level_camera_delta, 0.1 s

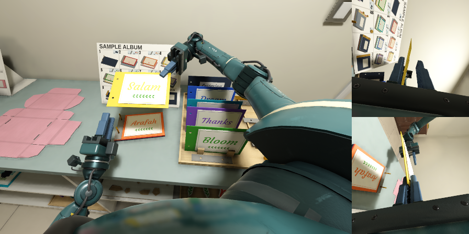R -45 252 483, -61 31 -73, -2 -93 -38, 3. L -218 322 324, 5 -37 93, -1 -93 -37, 26. Base. Head -36 44. Camera 486, 0 70 72, 100 0 0

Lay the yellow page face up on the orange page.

R500500500500500500497 L501495515501500499494 B500500500
